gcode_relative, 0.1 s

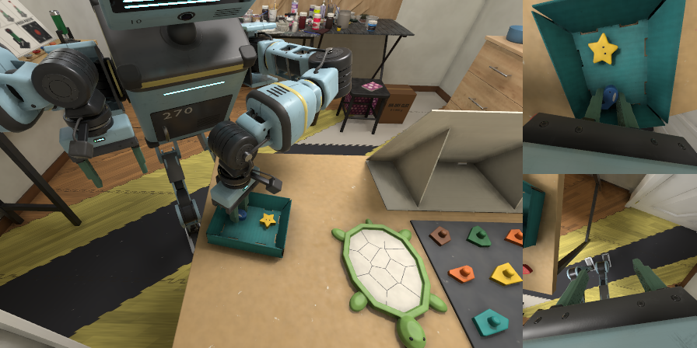R 364 -236 929, -1 0 -100, 0 -100 0, 80. L 501 -28 818, -1 1 -100, 45 -89 -1, 24. Base. Camera 829 -160 1300, -61 36 -70, 49 87 2

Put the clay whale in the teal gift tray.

T2 G91 G1 X0.0 Y0.0 Z-0.7 A0.0 B0.0 C0.0 S39.2
